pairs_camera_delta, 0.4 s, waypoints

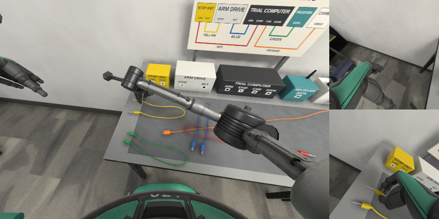R -112 -47 613, -10 65 75, 22 -72 66, 6, tips 15 34 124, 24 56 126, 6 54 125, -9 40 59, -21 40 53. L -404 -73 409, 33 53 78, 70 42 -58, 96, tips 15 12 123, 21 -106 124, 4 -106 125, -13 -107 122, -28 -104 102. Base. Head 0 49. Camera 526, 0 -59 -81

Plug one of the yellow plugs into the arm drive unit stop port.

R: position x=+48 y=-18 z=-29 rotation rx=-14.6 ry=+10.5 rz=+23.3 grip=-6 thumb thumb_x=+2 thumb_y=+20 thumb_z=-7 index index_x=-2 index_y=-10 index_z=-4 middle middle_x=+0 middle_y=-11 middle_z=-5 ring ring_x=+0 ring_y=+1 ring_z=-2 little little_x=+0 little_y=+1 little_z=-2 | L: position x=+0 y=+1 z=+1 thumb thumb_x=+0 thumb_y=+0 thumb_z=+0 | base forward=+0 left=+1 turn_left=+0.0 | head pan=-0.7 tilt=-0.9
